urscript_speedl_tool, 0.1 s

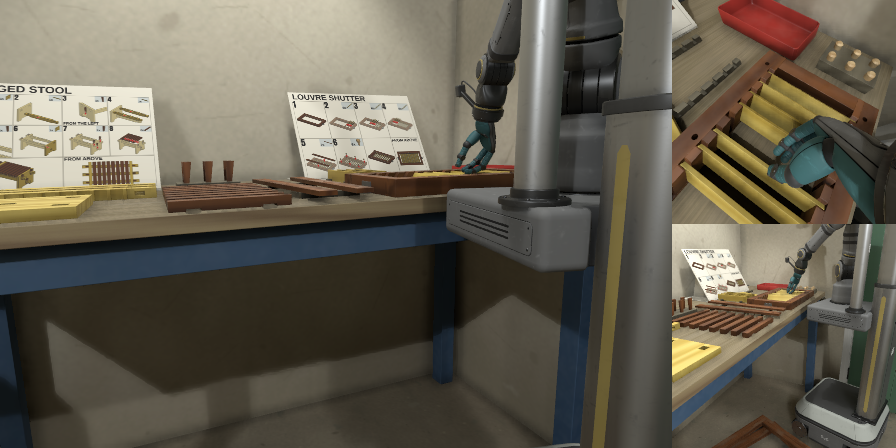R 294 44 1029, -62 78 13, 76 54 37, 12, tips 12 27 104, 18 52 106, 4 52 105. Base. Camera 893, 0 17 99, 100 2 0

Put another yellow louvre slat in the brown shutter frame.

speedl(in_tool([0.001, -0.010, -0.030, 0.00, 0.00, 0.00]), a=5)
rq_move(214)
set_thumb([0.000, 0.000, 0.000])
set_index([0.000, 0.000, 0.000])
set_middle([0.000, 0.000, 0.000])
set_base([0.000, 0.000, 0.00])
